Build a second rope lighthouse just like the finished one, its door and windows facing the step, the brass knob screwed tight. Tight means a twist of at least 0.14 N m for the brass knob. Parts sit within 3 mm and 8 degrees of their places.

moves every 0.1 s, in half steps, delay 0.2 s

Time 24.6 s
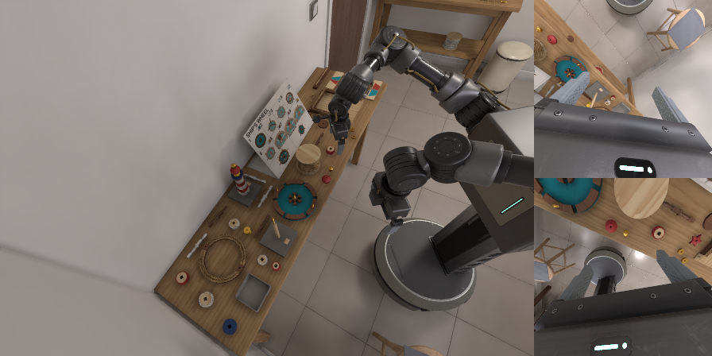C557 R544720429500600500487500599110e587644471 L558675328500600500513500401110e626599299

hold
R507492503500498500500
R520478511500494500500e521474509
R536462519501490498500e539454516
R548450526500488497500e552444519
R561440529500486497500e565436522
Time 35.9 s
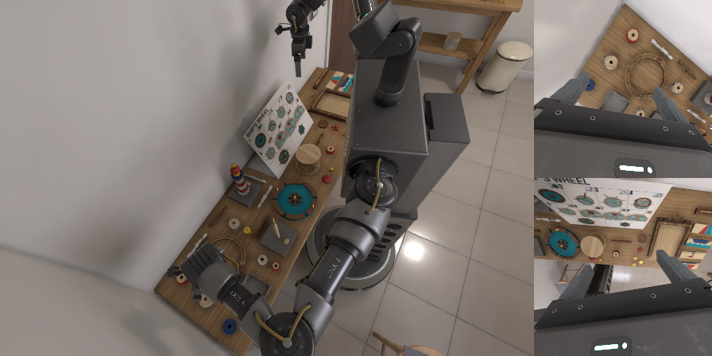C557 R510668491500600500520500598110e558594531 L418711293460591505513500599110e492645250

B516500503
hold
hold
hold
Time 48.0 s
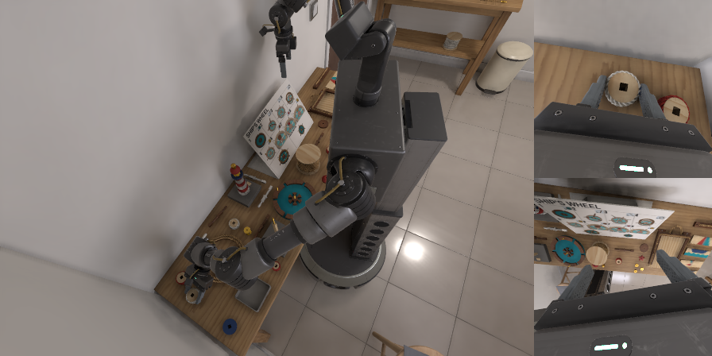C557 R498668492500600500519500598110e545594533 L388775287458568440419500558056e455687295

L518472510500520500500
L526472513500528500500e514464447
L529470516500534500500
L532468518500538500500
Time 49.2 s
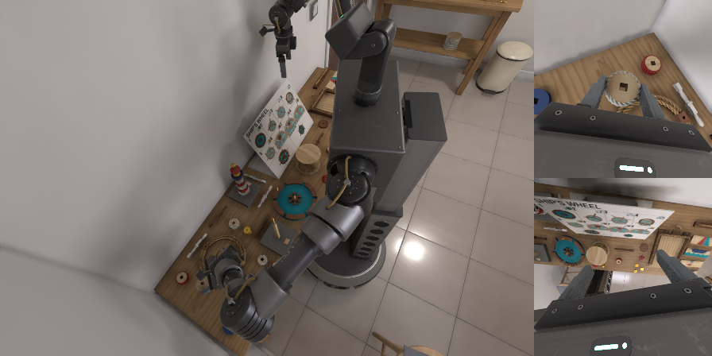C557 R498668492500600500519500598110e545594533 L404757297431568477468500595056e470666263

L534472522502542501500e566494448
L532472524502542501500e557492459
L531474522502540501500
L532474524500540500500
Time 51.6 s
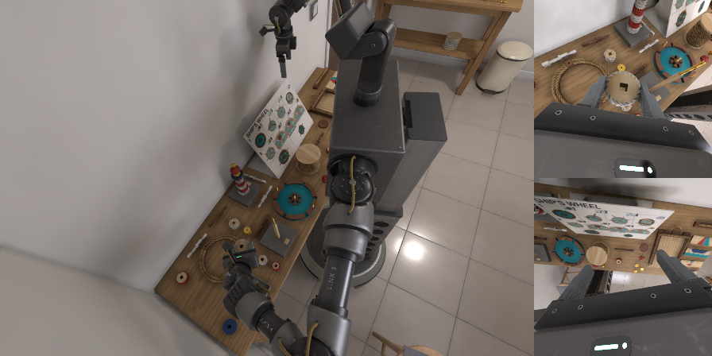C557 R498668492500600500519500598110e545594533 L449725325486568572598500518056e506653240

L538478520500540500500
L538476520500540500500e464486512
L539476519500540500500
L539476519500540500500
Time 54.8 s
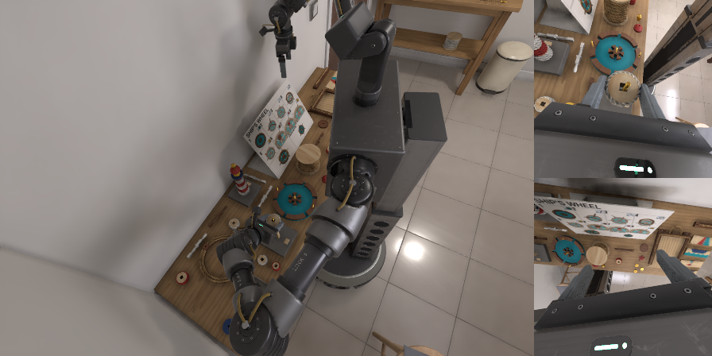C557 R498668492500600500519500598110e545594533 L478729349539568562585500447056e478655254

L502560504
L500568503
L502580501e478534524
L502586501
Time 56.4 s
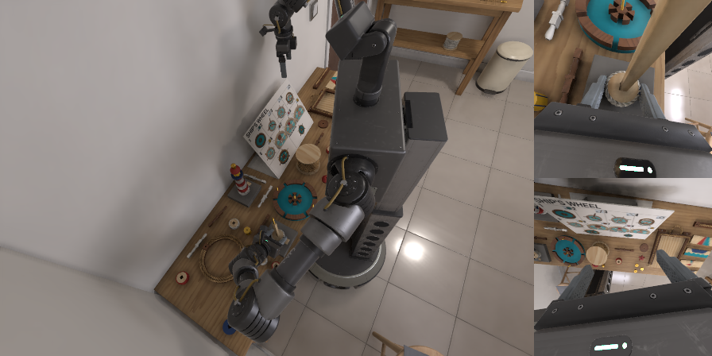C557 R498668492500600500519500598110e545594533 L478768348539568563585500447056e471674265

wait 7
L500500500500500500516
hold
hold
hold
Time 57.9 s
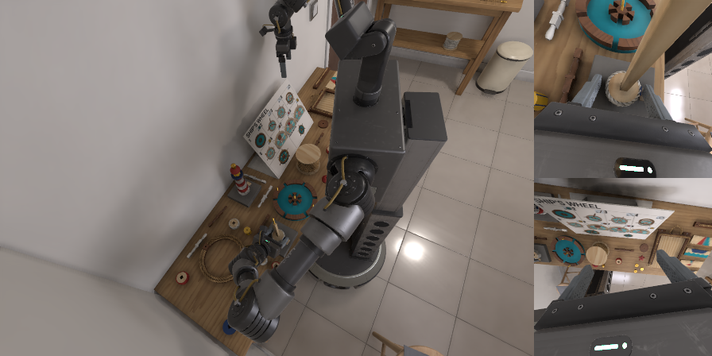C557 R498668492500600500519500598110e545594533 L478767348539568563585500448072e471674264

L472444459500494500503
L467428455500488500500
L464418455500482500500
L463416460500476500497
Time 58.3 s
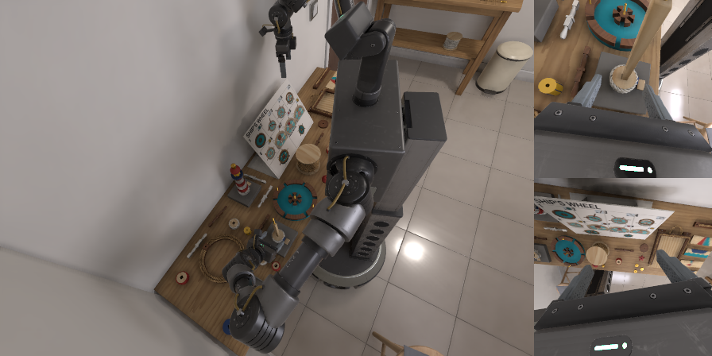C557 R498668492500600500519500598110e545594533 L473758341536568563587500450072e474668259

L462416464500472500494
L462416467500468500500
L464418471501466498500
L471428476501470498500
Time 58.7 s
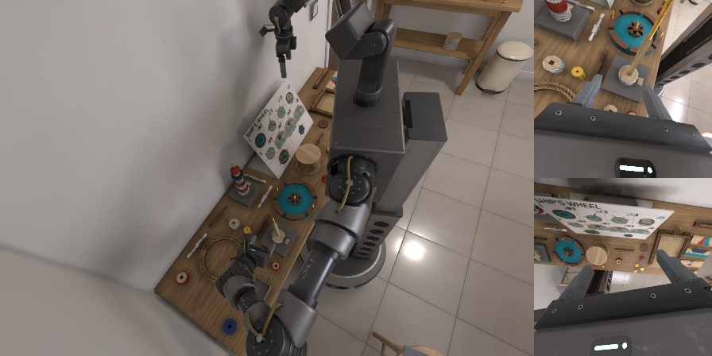C557 R498668492500600500519500598110e545594533 L466743333526568568593501464071e486658249

L477442484500476500500
L483458489500482500500
L488470493500486500500
L493486497
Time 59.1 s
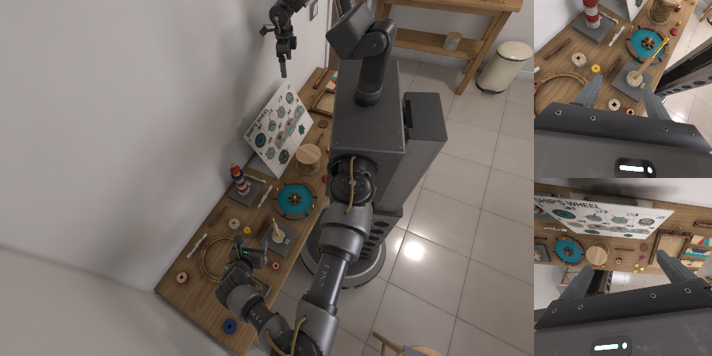C557 R498668492500600500519500598110e545594533 L460727328510568572599501486069e499654242

hold
L500500500
hold
hold
B500500495
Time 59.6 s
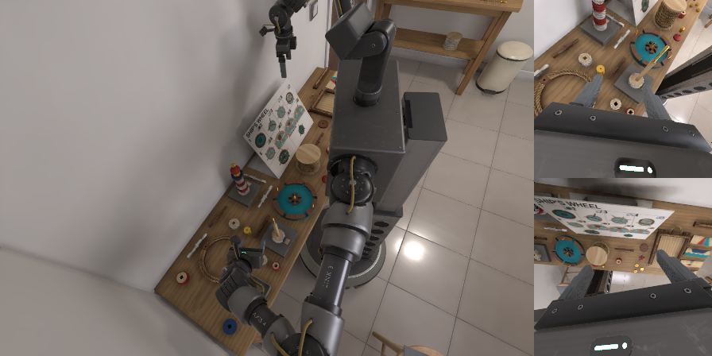C557 R498668492500600500519500598110e545594533 L458724327507568573600500491069e502653241

B500500481
R502500501 L500500503 B500500463
B500500448
L501498506 B500500439
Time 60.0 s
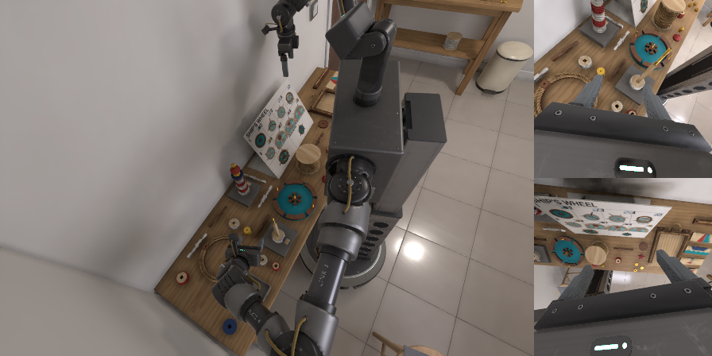C557 R501667494500600500522500597110e548594533 L456724330509568573599500487069e499653242

B500500435
R502500501 B500500437
B500500445
B500500460
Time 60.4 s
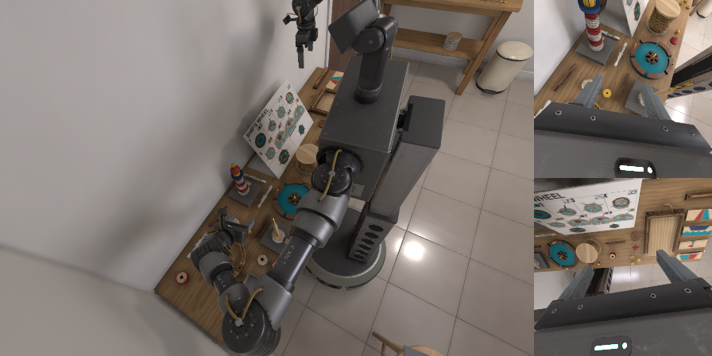C557 R519668503500600500537500593110e573594534 L448724349521568570596500471069e474653256

B500500476
hold
R497498497 L498500496
hold
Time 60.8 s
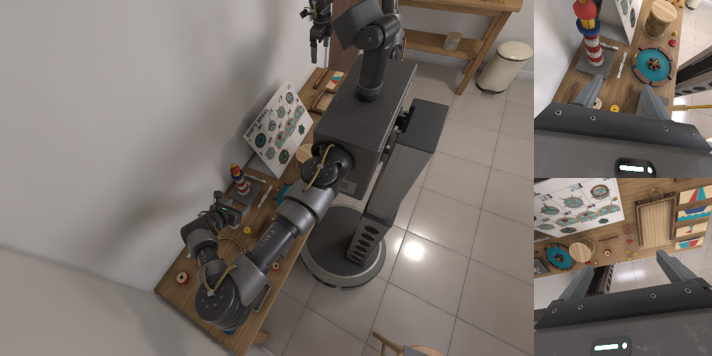C557 R534668508500600500549500587110e592594532 L444724365530568567591500459069e458653269

hold
L502500501
R502502501
hold
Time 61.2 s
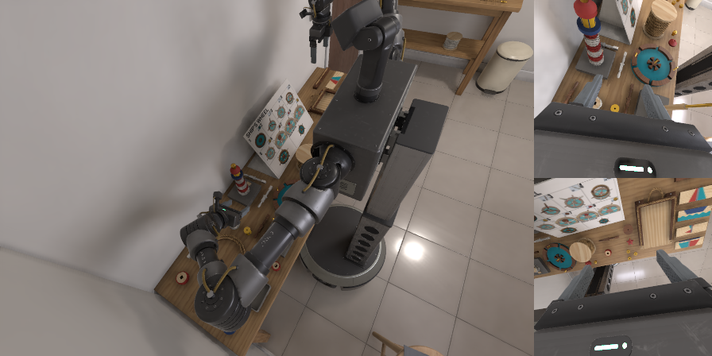C557 R533667508500600500549500587110e591594531 L444724364530568567591500459069e458653269

hold
hold
L489508491500494500500
L477516481500486500500
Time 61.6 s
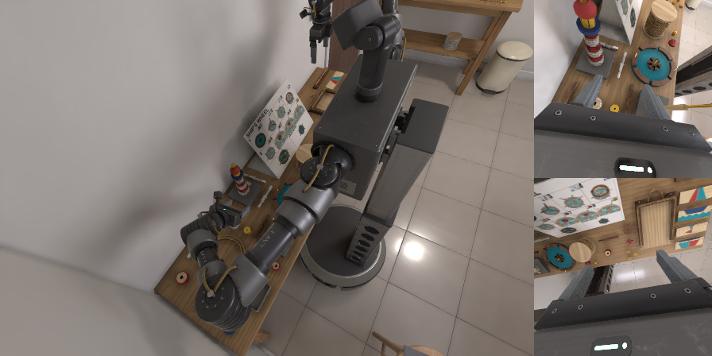C557 R533668508500600500549500587110e591594532 L444724364529568567591500459069e458653269

L463522470500478500500
L450526460500472500500
L439534451500466500500
L435538447500462500500
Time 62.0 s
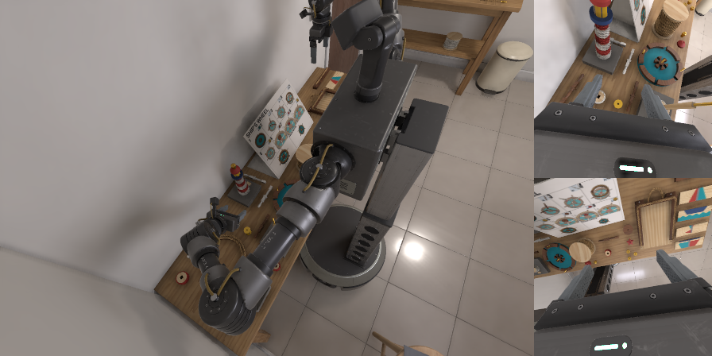C557 R533668508500600500549500587110e591594532 L438727360522568570595500470069e460653267

L432538447500460500500
L434536449500462500500
L432536447500462500500
L430538446500462500500
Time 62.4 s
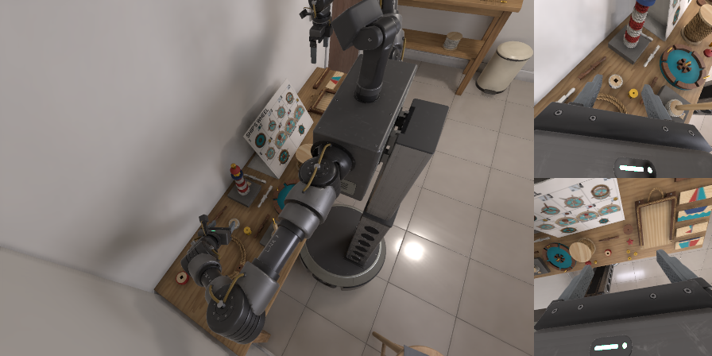C557 R533668508500600500549500587110e591594532 L427734350506568573600500492069e465654263

L430538446499460502500
L432536447499460502500
L432536447500460500500
L434540449500462500500
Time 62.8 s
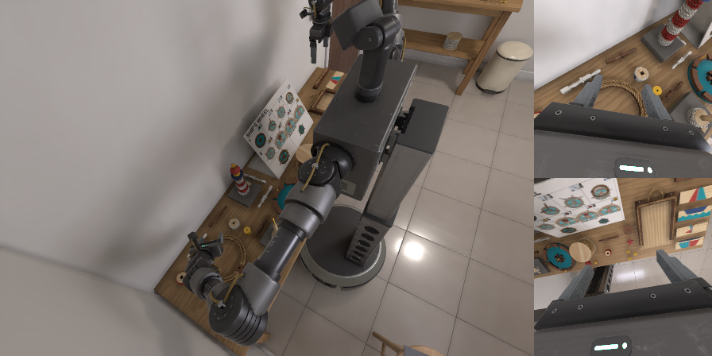C557 R533668508500600500549500587110e591594532 L411743337483568571597500523069e466654263

L432540450499462502500
L432538450499462502500
L431538449502460501500
L430538446502460501500
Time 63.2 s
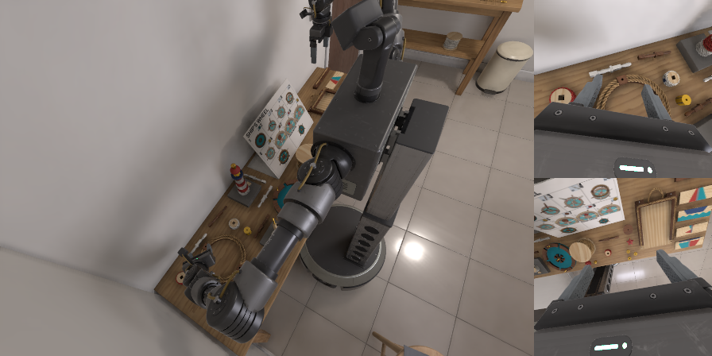C557 R533668508500600500549500587110e591594532 L397751327465568564588500548069e464657264

L435538447499462502500e473520524
L439536451499464502500e470520527
L444530457499466502500
L455528463500472500500
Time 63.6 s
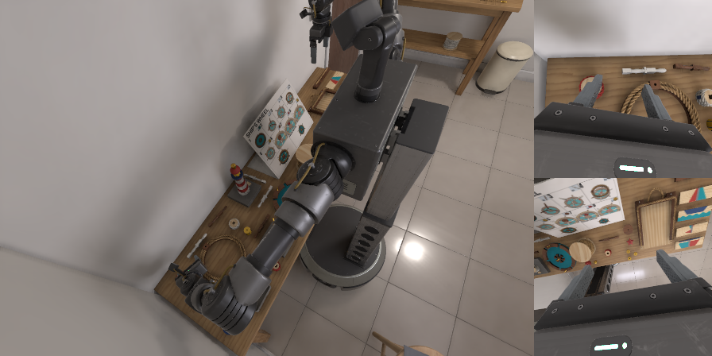C557 R533668508500600500549500587110e591594532 L385758317451568554574499567069e459661269

L466522472500478500500
L475516480500484500500
L486506489
hold
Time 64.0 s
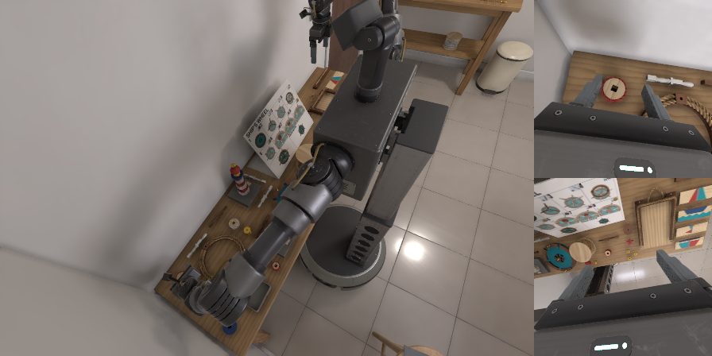C557 R533668508500600500549500587110e591594531 L375763309441568544559499581069e454665273

hold
hold
hold
L496516502
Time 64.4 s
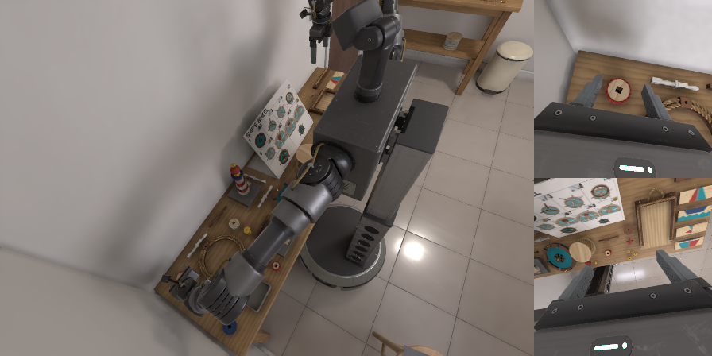C557 R533668508500600500549500587110e591594531 L374764307440568541556500583069e454666274

L492530501
L490540502
L493540502
L496534502
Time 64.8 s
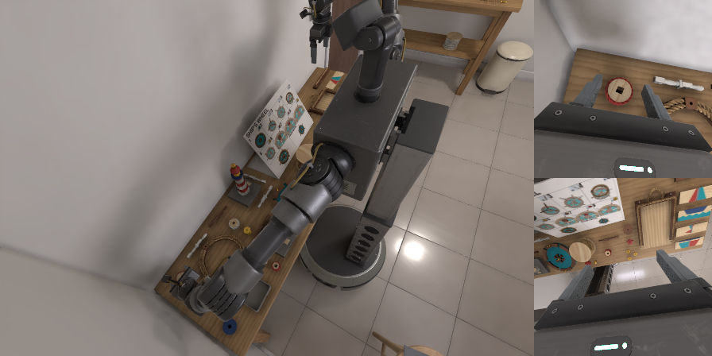C557 R533668508500600500549500587110e591594531 L373768307440568542556500583069e452669276

L500524500
L501512498
hold
L500500500
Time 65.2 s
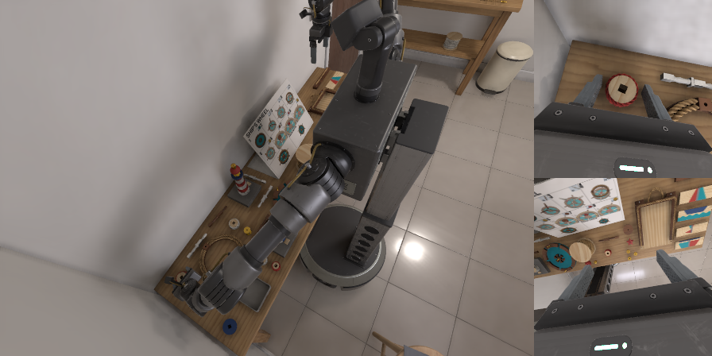C557 R533668508500600500549500587110e591594531 L372774308440568542556499583069e450675280

L502500501500498500473
hold
hold
hold
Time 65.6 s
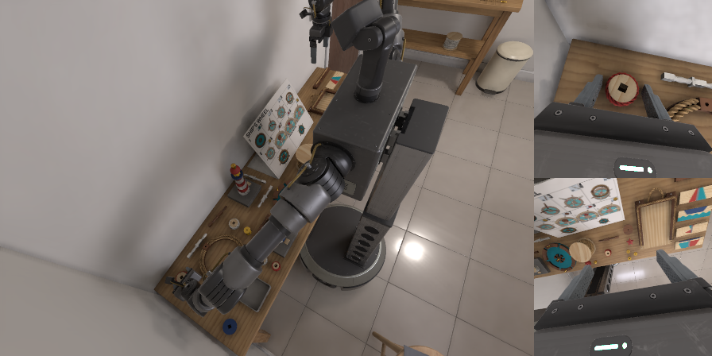C557 R533668508500600500549500587110e591594531 L372775308439568541556499583061e450675280

L500498500
L502484501499502502500
L509466502499504502500
L525448505500510500500
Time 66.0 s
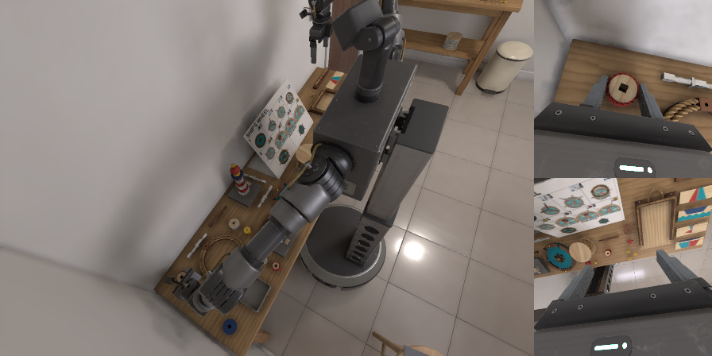C557 R533668508500600500549500587110e591594531 L372774308439568541556500583052e450675280

L539434509501516498500
L554420510501522498500
L564408510500526500500
L571406514500528500500
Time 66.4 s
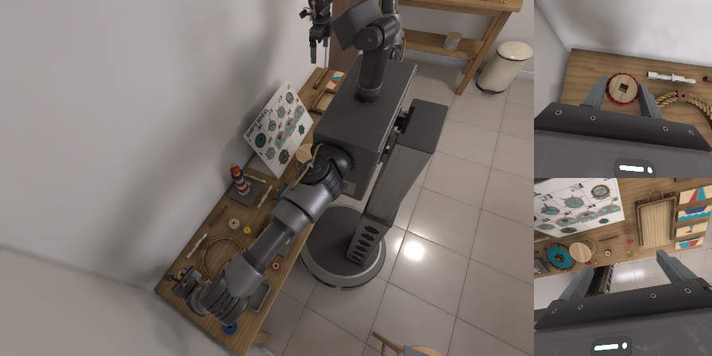C557 R533668508500600500549500587110e591594531 L378763309442568545562500578052e454666274

L575406515501530498500
L576406518501532498500
L576406518501532498500
L575406519501532498500
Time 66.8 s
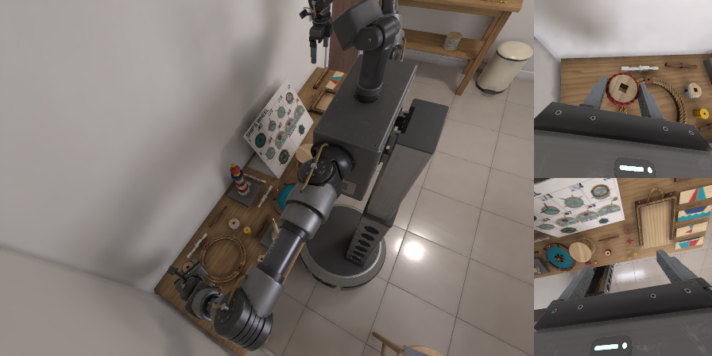C557 R533668508500600500549500587110e591594531 L390747311451568554574501567052e469655261

L577406519501532498500e570478471
L577406516500532500500e567482475
L574410514500532500500
L568418511501530498500
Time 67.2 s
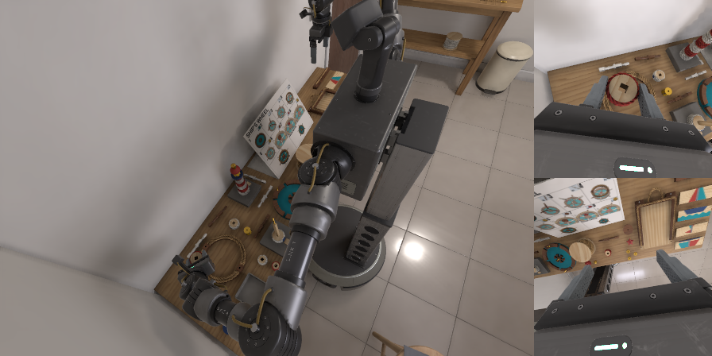C557 R533668508500600500549500587110e591594531 L406727315464568563587500549052e484648253

L558430511500526497500
L544446513501520498500
L531464510501514498500
L516480505
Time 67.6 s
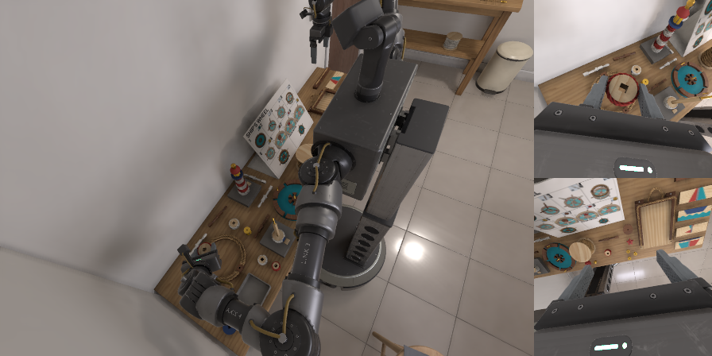C557 R533668508500600500549500587110e591594532 L421709318478568570596501529052e495644250

hold
hold
hold
B497500499
B487500498
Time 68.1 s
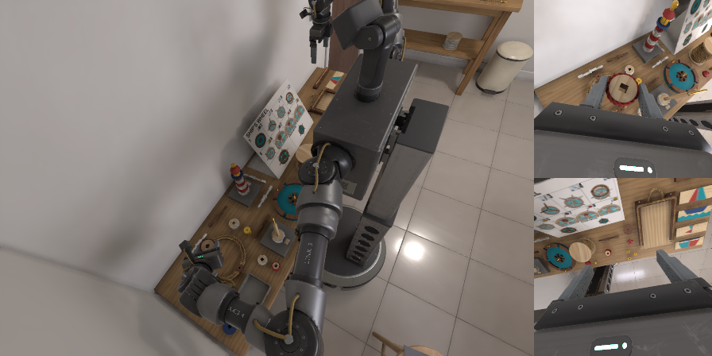C557 R533668508500600500549500587110e591594532 L424706319482568571597500525052e497643250

B473500495
B460500493
B450500491
L509496495 B442501490
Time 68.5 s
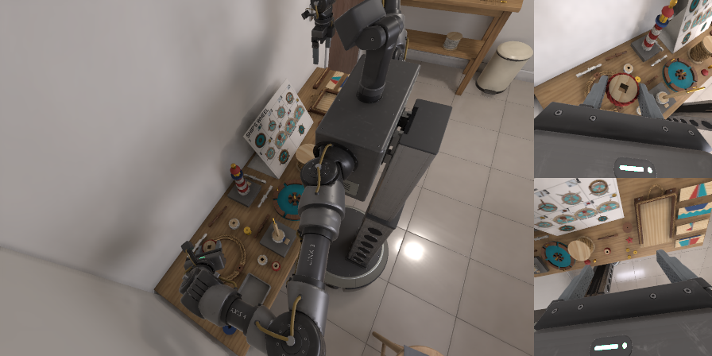C557 R537668506501600499549500587110e597594529 L427706318483568571597499525052e501643248

B439501488
B439501490
B443500492
B450500492
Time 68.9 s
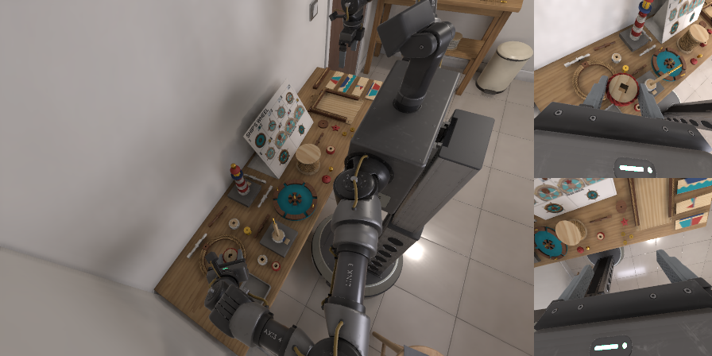C557 R563668494500600500552500585110e622594516 L447706310484568572598500522052e517643238

B460500492
B472500494
B488500497
B498500492
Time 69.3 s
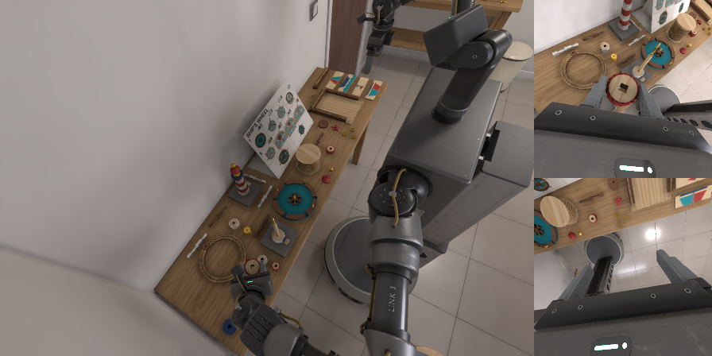C557 R585667482500600500554500584110e644594503 L464705301486568572598500519052e532643228

B501500477
R496502505 L495502506 B500500459
B500500446
L507494501499502502500 B500500442
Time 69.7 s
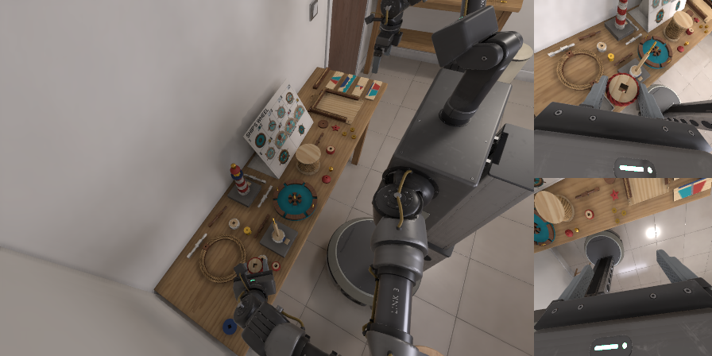C557 R589668482500600500556500583110e651594500 L465706303487568572598500518052e530643229

B500500446
L499502502 B500500458
B500500477
L498502496
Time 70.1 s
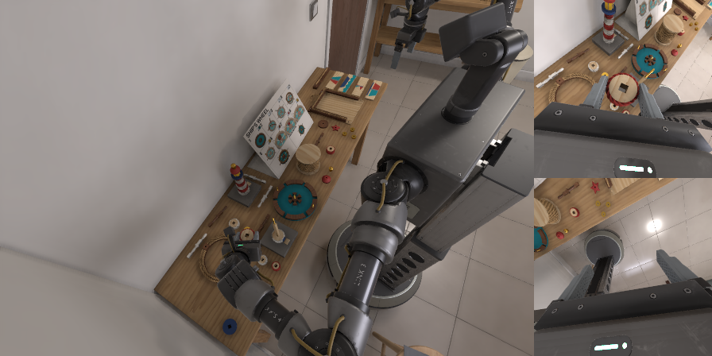C557 R612668484500600500570500572110e673594492 L457705330501568573600500499052e509643244

R498498496 L501500493
L502498494
L501498498500498500500
hold
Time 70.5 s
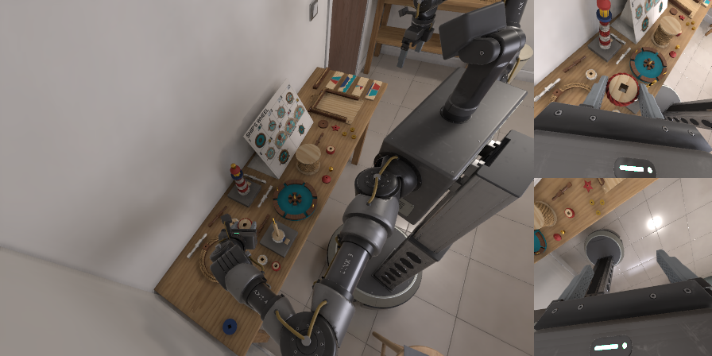C557 R616668484500600500573500569110e678594489 L455706336504568573600500495052e504643249

hold
hold
hold
L517504498500506500500
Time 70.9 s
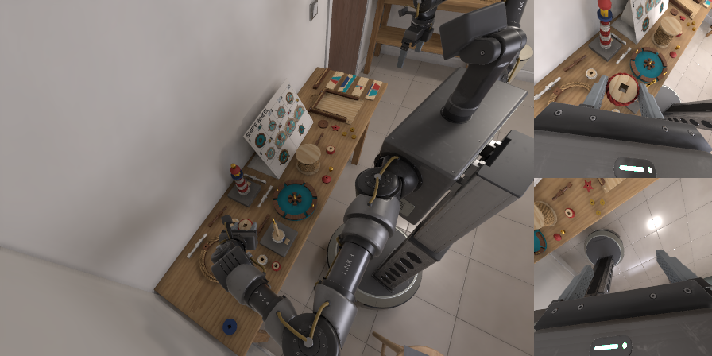C557 R616668484500600500572500569110e678594489 L455706336503568573600500496052e505643248

L533512498500512500500
L550518499500518500500
L560522500500522500500
L561522498500524500500
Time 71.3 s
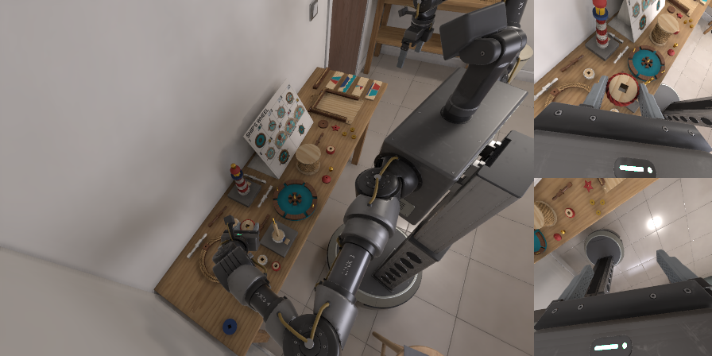C557 R616668484500600500572500569110e678594489 L458707335506568573600500492052e505642248

L554520497501522498500
L541514497501518498500
L528510497500512500500
L514506499
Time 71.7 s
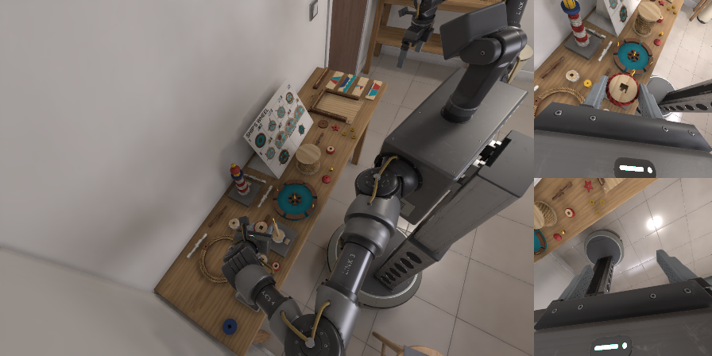C557 R616668484500600500572500569110e678594489 L469711336516568571598500478052e506641247

L506502499
hold
hold
hold
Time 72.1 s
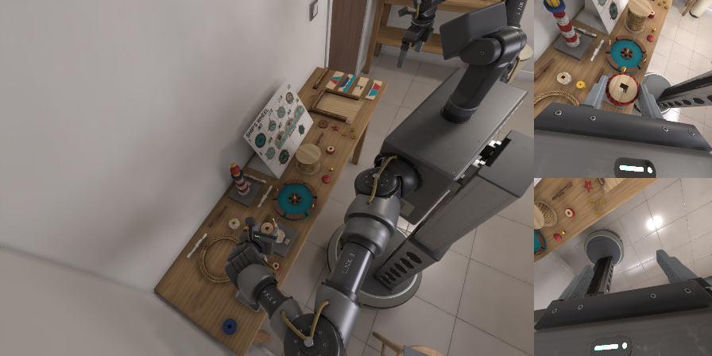C557 R616668484500600500572500569110e678594489 L474713335521568570596500471052e506641247

L506500518
L511500537500502500500
L516500549
L515500551
L513504544
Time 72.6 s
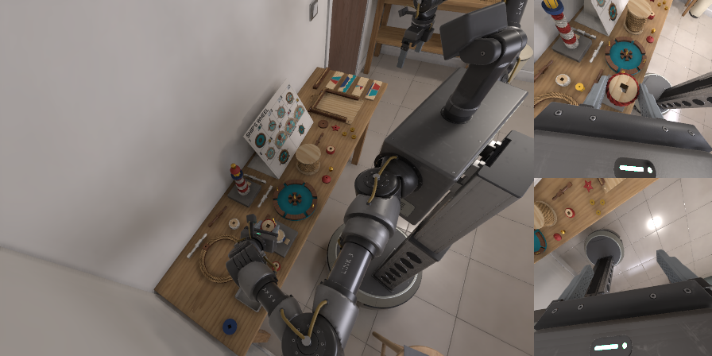C557 R616668484500600500572500569110e678594489 L475713337521568570596500471052e505641248

L509508533500502500500
L505512519
L502516510
L502520501e496512502
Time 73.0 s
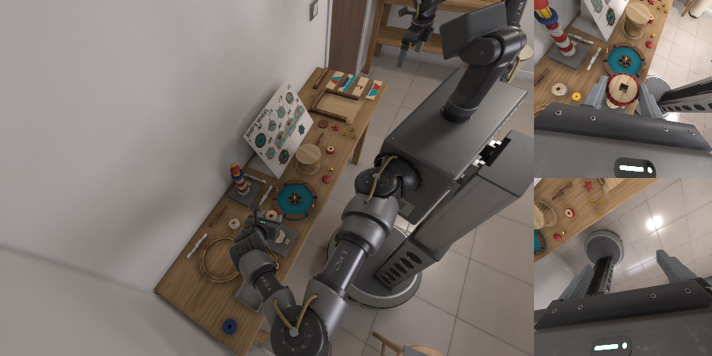C557 R616668484500600500572500569110e678594489 L478714348522568570595500470052e499643251

L501526498e495510503
L500536500
L499546502
L499548502
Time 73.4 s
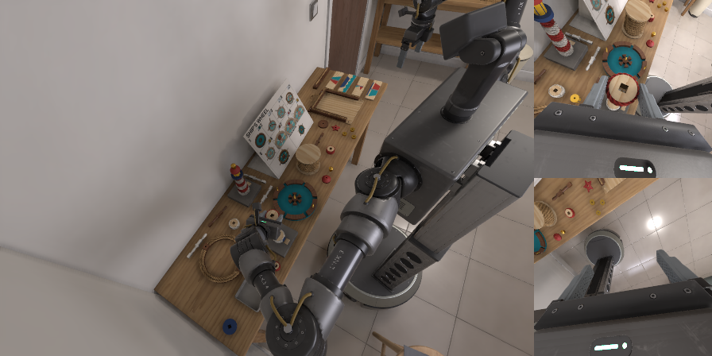C557 R616668484500600500572500569110e678594489 L478718349522568570595500469052e498645252

L498544499
L500536500
L503530500
L503526500
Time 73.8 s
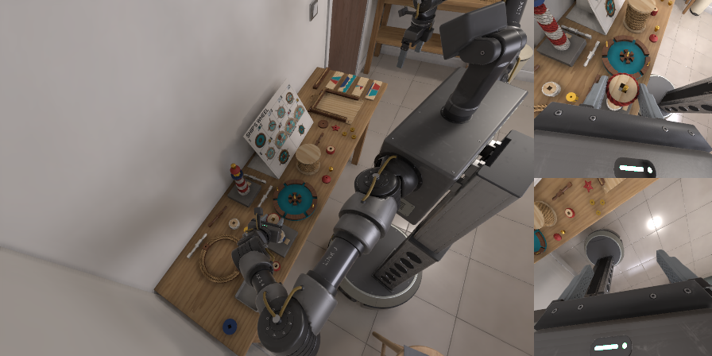C557 R616668484500600500572500569110e678594489 L478727349522568570595500469052e494646255

L501530498
L502552501
L500566503
L502578504
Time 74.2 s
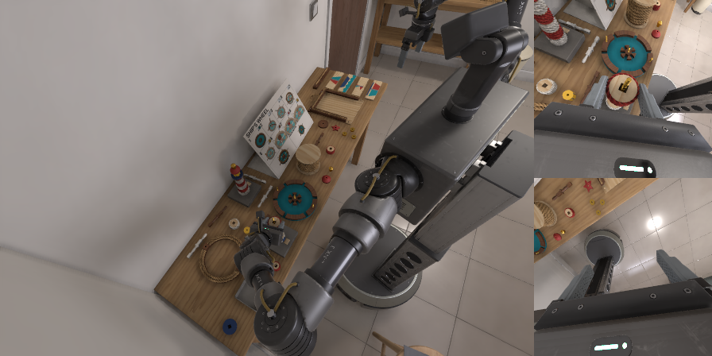C557 R616668483500600500572500569110e678594490 L478732349522568570595500470052e491647257

L500580503
L502578504
L502572504
L502554504
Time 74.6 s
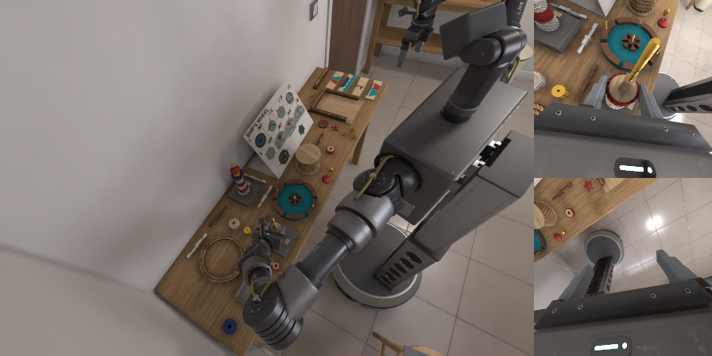C557 R616668483500600500572500569110e678594489 L478748349522568570595500470052e484652264

L499536504
L499522504
L501514506
L501508506
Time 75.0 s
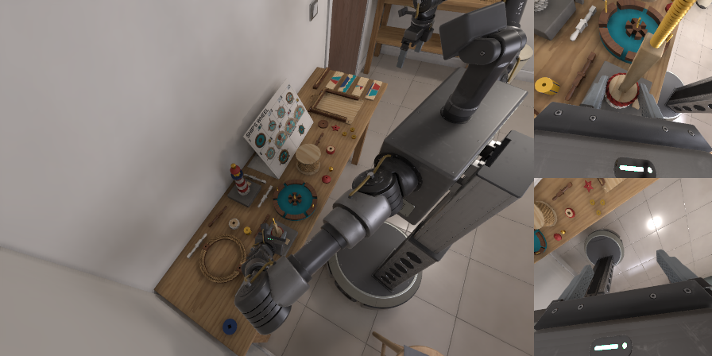C557 R616668484500600500572500569110e678593489 L478759349522568570595500470052e479657270

hold
hold
L500500500
hold
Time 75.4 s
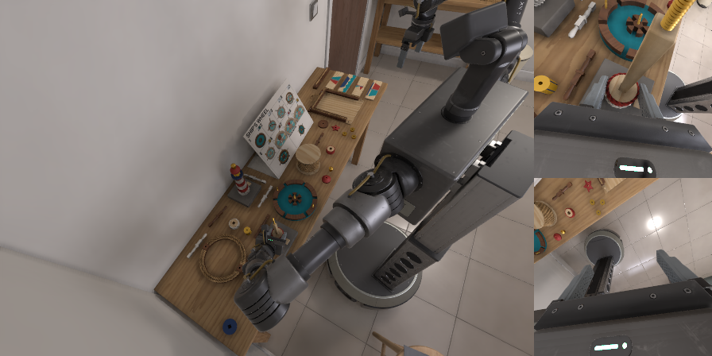C557 R616668483500600500572500569110e678593489 L478762349522568570595500470052e478658271

hold
hold
L500500500
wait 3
L500500500500500500516
hold
hold
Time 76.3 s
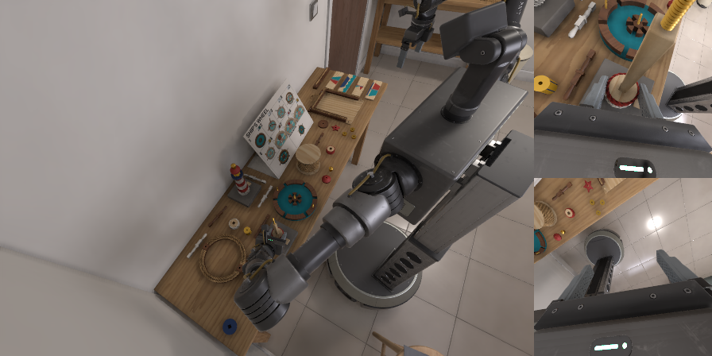C557 R616668484500600500572500569110e678593489 L478762349522568570595500470052e478658271

hold
hold
L498492493
L493478484
L484464469
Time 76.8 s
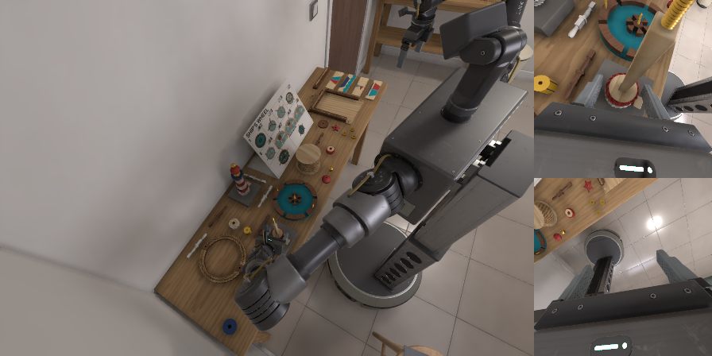C557 R616668484500600500572500569110e678593489 L478762349522568570595500470068e478658271

L476456457497500500500
L464460458494502501500
L453470469492504504503
L443484487489504504500
